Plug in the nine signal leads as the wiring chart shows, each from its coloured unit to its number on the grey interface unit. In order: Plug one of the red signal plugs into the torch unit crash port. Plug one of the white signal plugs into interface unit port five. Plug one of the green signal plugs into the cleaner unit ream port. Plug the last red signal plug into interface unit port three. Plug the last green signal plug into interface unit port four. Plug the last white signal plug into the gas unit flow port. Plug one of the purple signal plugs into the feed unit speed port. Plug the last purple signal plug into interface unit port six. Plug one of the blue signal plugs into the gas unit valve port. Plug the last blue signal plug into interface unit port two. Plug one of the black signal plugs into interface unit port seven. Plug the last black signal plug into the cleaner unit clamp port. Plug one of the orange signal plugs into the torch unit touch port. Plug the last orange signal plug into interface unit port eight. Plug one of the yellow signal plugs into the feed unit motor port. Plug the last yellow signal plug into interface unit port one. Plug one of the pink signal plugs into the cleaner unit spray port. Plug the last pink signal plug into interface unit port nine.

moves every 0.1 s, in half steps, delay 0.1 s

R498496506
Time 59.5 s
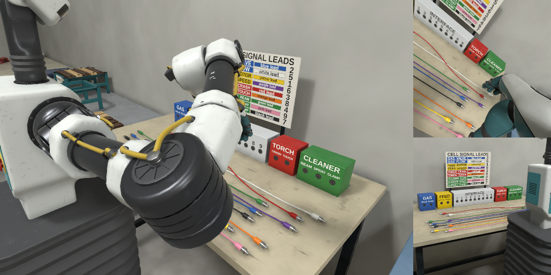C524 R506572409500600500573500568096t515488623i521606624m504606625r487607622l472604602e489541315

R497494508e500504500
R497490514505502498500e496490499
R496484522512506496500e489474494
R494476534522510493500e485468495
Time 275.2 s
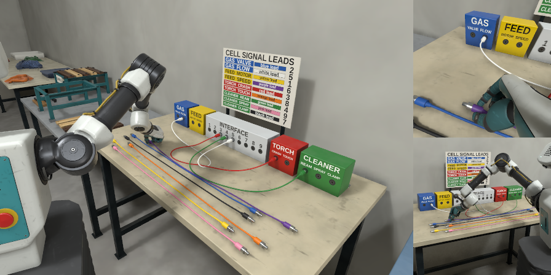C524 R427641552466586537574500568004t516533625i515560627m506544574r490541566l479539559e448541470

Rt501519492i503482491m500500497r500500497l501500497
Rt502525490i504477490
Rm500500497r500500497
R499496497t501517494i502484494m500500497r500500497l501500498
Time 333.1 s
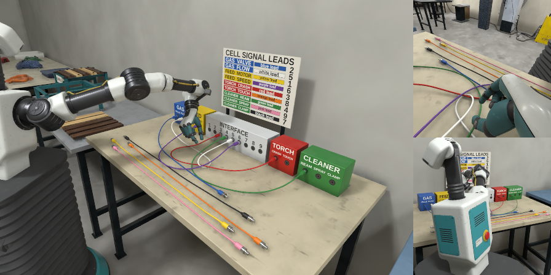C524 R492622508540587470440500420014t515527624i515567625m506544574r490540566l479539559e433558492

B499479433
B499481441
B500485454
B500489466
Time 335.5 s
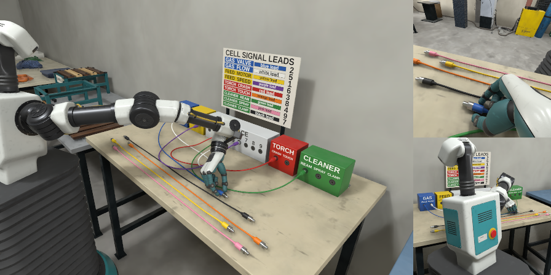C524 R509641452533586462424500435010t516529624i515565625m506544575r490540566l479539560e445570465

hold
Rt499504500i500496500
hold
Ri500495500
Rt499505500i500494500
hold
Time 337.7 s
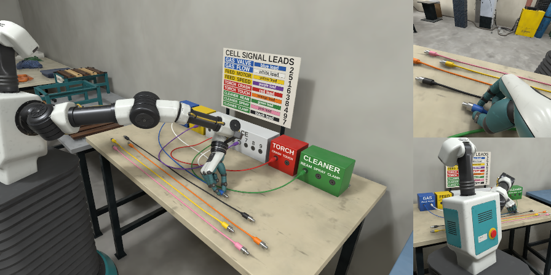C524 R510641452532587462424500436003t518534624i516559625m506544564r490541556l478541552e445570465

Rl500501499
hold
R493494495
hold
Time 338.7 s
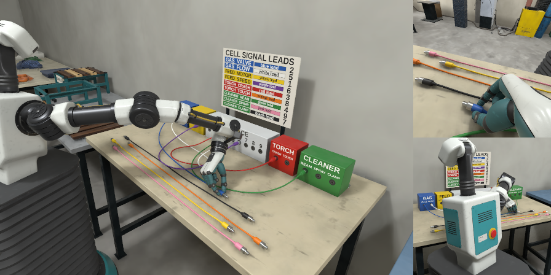C524 R509641452532587462424500435003t518534624i516559626m506545562r490543556l478542551e445569464

R493434514500486500500t499510497
R491434531500470500500
R487448553500448500500t499512496i501488496
R486468567500434500500t500510497i501490497
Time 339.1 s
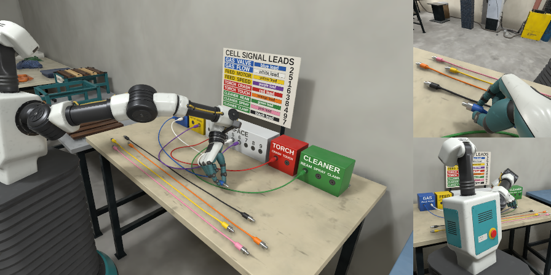C524 R509629456538587467434501425003t517534624i516559626m506545562r490543556l478542551e442559458

R487482576500428500500
R489486577500426500500t501513496i502487496
R489486577501424498500t502515495i503484494
R491484578501424498500t501510497i502489496
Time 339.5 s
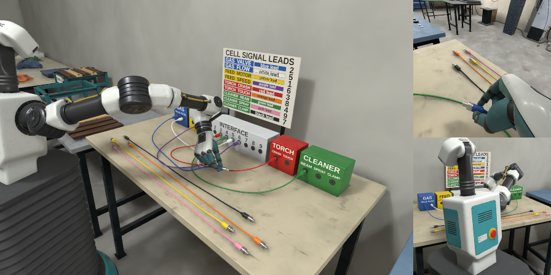C524 R508626473549587490480500402003t517534624i516559626m506545562r490543556l478542551e439554450

R491482578500426500500t501511497i502488496
R491484578500426500500t500510497i501490497
R491484571501434498500t501513496i502487496
R493486561501444498500t501515494i503485494
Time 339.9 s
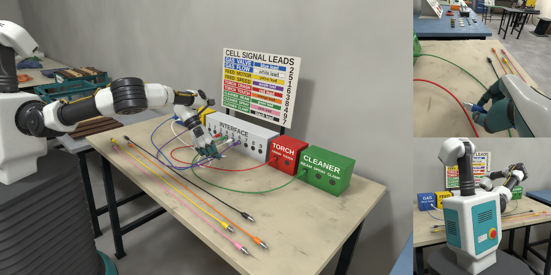C524 R507623490547587516532500405003t517534624i516559626m506545562r490543556l478542551e438555442

R495490537500466500500t501518494i503483493
Rt501520493i503480492
R497496501t501512496i502487495
Rt501510497i502490497
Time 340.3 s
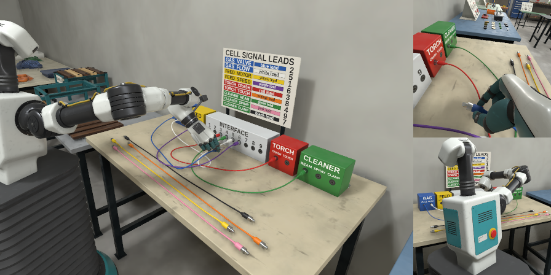C524 R506622497543587525550500414003t516535624i516559625m506545562r490543556l478542551e438556440

hold
hold
hold
R499498497
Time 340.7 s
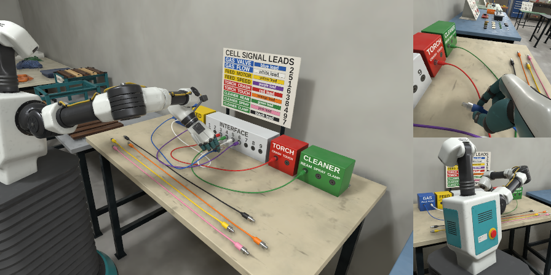C524 R506622497543587525550500413003t517534624i516559626m506545562r490543556l478542551e438556440

hold
hold
hold
B500501501
B505506511
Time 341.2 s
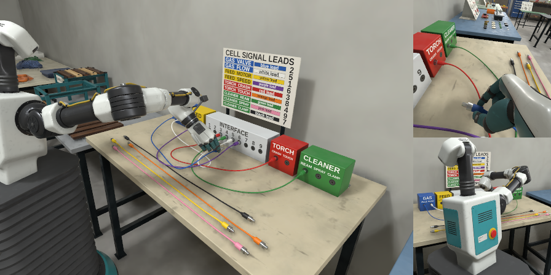C524 R506623497543587525550500413003t517534624i516559626m506545562r490543556l478542551e438557440

B512514528
B519523544
B523527552
B522526550
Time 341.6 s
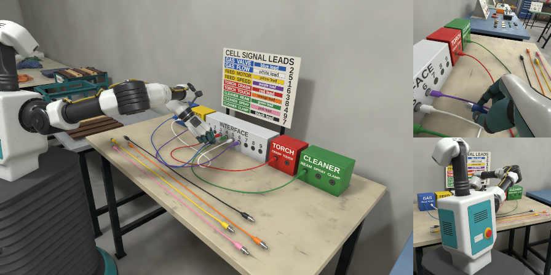C524 R498622527540587530559500419003t516534624i516559626m506545562r490543556l478542551e436556464

B516519537
B507509518
Rt501511497i501488496
Rt501510497i501489496
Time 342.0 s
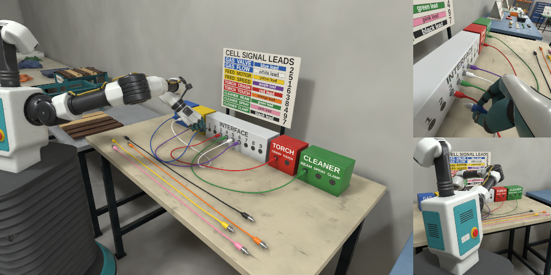C524 R492622546538587532565500424003t516534624i516559626m506545562r490543556l478542551e435558477

hold
R494494506
hold
hold
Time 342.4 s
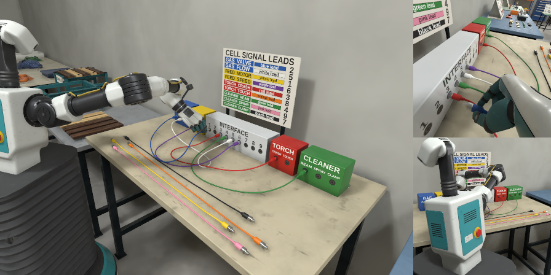C524 R492622546538587532565500424003t516534624i516559625m506545562r490543556l478542551e434556478

hold
hold
hold
hold
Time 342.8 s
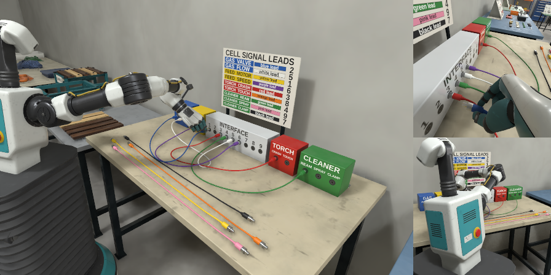C524 R492622545538587533565500424003t516534624i516559625m506545562r490543556l478542551e434556478

hold
R503514516500494500500
R511532529500490500500
R519536537t501511496i502489496
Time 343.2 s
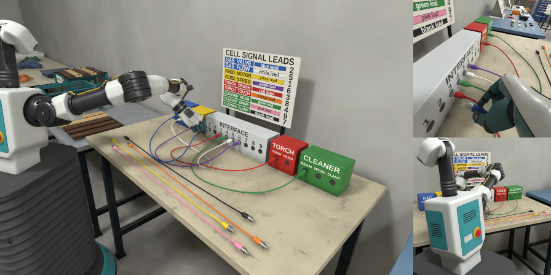C524 R493626548537587534567500426003t516534624i516559625m506545562r490543556l478542551e434553483

R521526531t501514495i502486495
R512512519t502516494i503484494
R504502506t502519493i503482493
Rt502516494i503484494
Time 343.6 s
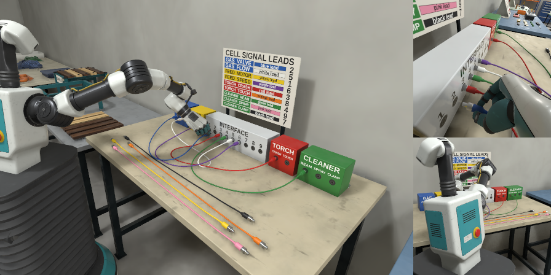C524 R496630553537587534568500426003t517535624i516559625m506545562r490543556l478542551e432549493

Rt501509497i502490497
hold
hold
hold
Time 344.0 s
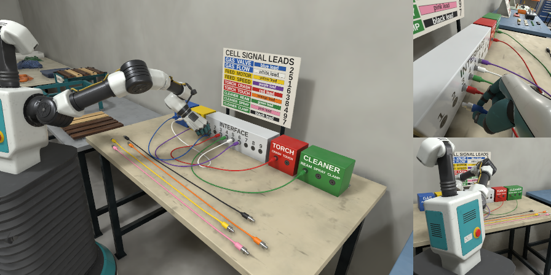C524 R496630553536587534568500427003t517534624i516559626m506545562r490543556l478542551e432549493

R496494501
hold
hold
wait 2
R505498504
